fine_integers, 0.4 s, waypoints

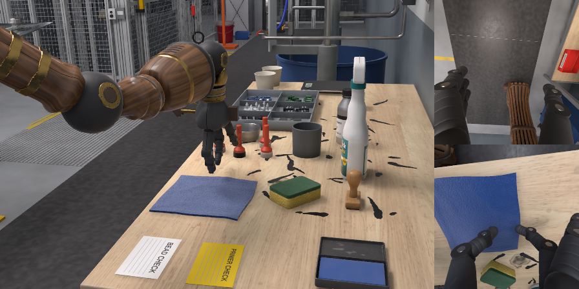R 622 -513 956, 1 0 -100, 100 -2 1, 29, tips 0 -24 145, 23 103 129, 0 22 147, -23 103 129. L 699 237 1090, 0 0 -100, 0 -100 0, 126, tips 0 76 145, 23 -74 147, 0 -74 147, -23 -74 147. Camera -413 -805 1378, 91 25 -33, 25 -97 -4
62232,-51296,95640,22451,21917,67,2907,0,-2436,14495,2303,10293,12893,0,2242,14680,-2303,10292,12893,69860,23731,108972,-31412,-36,-8,12610,0,7575,14485,2303,-7409,14652,0,-7409,14652,-2303,-7409,14652

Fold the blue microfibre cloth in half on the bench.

62424,-51598,92949,22471,21917,49,2981,0,-2480,14506,2303,10291,12894,0,2202,14633,-2303,10291,12894,70036,23779,108903,-31417,-34,3,12610,0,7575,14485,2303,-7409,14653,0,-7409,14652,-2303,-7409,14652
